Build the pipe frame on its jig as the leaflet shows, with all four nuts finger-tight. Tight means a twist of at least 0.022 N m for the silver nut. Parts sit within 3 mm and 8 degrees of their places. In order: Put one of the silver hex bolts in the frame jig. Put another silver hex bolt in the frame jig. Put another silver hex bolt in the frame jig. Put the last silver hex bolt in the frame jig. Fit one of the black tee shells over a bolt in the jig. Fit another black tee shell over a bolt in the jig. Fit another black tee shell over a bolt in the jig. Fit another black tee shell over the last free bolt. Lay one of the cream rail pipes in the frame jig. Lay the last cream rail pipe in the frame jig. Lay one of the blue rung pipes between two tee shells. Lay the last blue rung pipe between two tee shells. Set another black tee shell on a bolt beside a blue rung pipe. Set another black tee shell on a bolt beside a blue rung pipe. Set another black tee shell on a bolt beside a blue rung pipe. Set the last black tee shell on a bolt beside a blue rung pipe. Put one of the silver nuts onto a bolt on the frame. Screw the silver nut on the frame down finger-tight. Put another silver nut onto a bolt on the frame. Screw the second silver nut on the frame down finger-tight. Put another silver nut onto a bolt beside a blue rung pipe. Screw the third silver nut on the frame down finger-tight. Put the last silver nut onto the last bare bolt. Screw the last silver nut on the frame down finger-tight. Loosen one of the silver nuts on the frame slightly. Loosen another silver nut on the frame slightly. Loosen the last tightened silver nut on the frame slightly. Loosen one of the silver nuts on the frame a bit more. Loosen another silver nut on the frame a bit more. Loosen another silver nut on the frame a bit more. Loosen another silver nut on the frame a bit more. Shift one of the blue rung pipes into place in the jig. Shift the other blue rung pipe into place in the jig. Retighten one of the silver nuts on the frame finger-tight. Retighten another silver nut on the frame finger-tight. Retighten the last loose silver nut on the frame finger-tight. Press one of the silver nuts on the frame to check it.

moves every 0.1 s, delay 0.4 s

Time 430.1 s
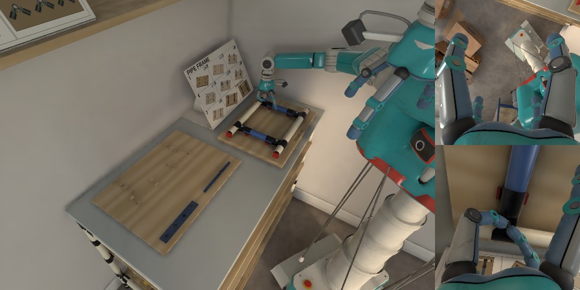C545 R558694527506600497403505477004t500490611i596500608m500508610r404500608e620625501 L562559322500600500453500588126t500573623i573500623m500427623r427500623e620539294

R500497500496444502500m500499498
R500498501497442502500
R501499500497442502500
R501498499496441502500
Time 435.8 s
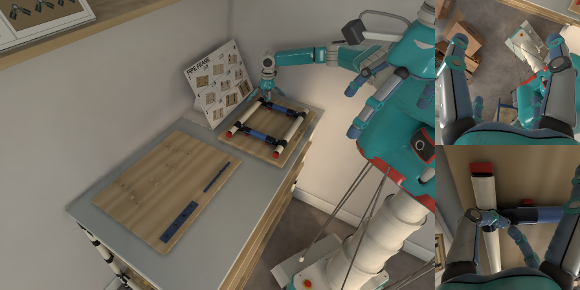C545 R558693527506600496530495405006t500491611i596500608m500510611r404500608e620619503 L562559322500600500453500588126t500573623i573500623m500427623r427500623e620539294

R501500500504559498500
R501500500504560497500m500501502
R500500500503560498500
R500501500503559498500
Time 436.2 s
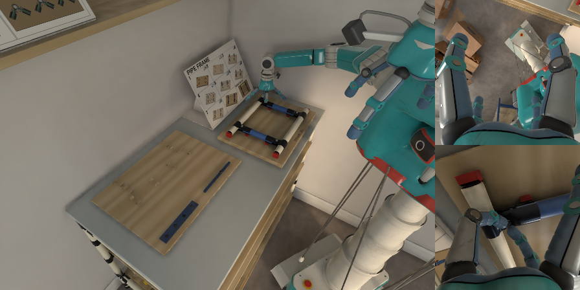C545 R558694527506600496476498403005t500491611i596500608m500509610r404500608e619621502 L562559322500600500453500588126t500573623i573500623m500427623r427500623e620539294

R501500500503555498500m500502503
R501496500502535498500
R501492500500509499500m500503503
R500493501499478501500
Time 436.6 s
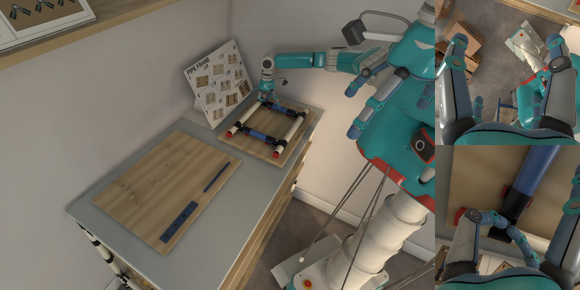C545 R558694527506600496409503458004t500490611i596500608m500508610r404500608e620625501 L562559322500600500453500588126t500573623i573500623m500427623r427500623e620539294

R501495501498454502500m500500499
R501498500497444502500
R500499500496442502500
R499498500496442502500
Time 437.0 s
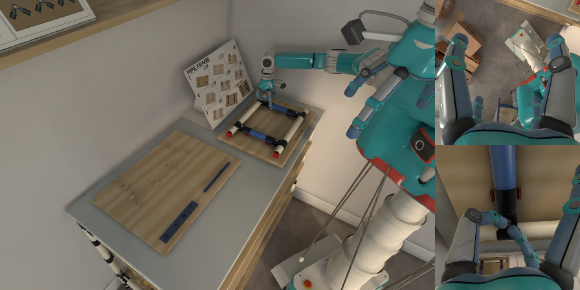C545 R558692527506600496404505472006t500491611i596500608m500510613r404500608e620625501 L562559322500600500453500588126t500573623i573500623m500427623r427500623e620539294

R500498500497442502500
R501499500497442503500
R501500500497446502500
R500503500498466501500
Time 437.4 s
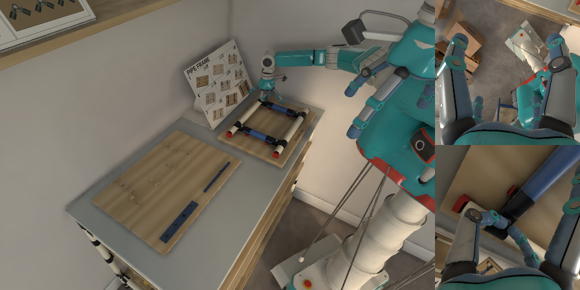C545 R558692527506600496459499409006t500491611i596500608m500510611r404500608e620621502 L562559322500600500453500588126t500573623i573500623m500427623r427500623e620539294

R500506500499492500500
R500505500501523500500
R501501500503547499500
R501501500503557498500
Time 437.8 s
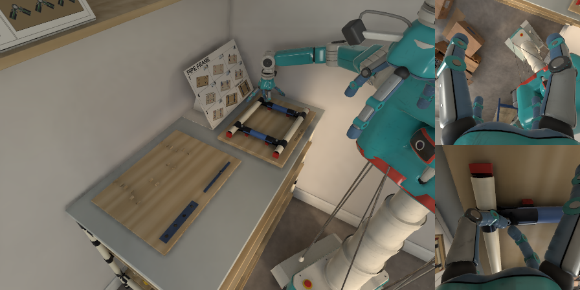C545 R558693527506600497531495405006t500491611i596500608m500510611r404500608e619619503 L562559322500600500453500588126t500573623i573500623m500427623r427500623e620539294

R501501500503559497500
R501500500503559497500m500501502
R501501500503560498500
R501501500504560497500m500501503
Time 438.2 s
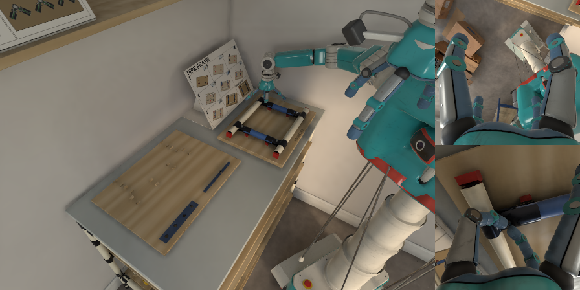C545 R558694527505600496475498403005t500491611i596500608m500509610r404500608e620622502 L562559322500600500453500588126t500573623i573500623m500427623r427500623e620539294

R501500500503555497500m500502503
R501496500502534499500
R501492501500509500500m500503503
R501493501499478501500
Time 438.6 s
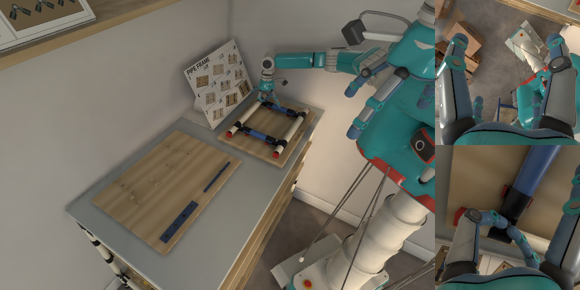C545 R558694527506600496409504459004t500490611i596500608m500508610r404500608e620625501 L562559322500600500453500588126t500573623i573500623m500427623r427500623e620539294

R501495500498454501500m500500499
R500498500497444502500
R500498500496442502500
R500498500496442502500
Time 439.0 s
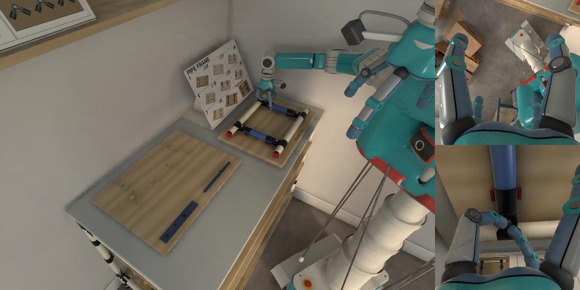C545 R558692527506600496404504472006t500491611i596500608m500510613r404500608e621625501 L562559322500600500453500588126t500573623i573500623m500427623r427500623e620539294

R501498500497442502500
R501499500497442503500
R500500500496446502500
R500499501498466501500
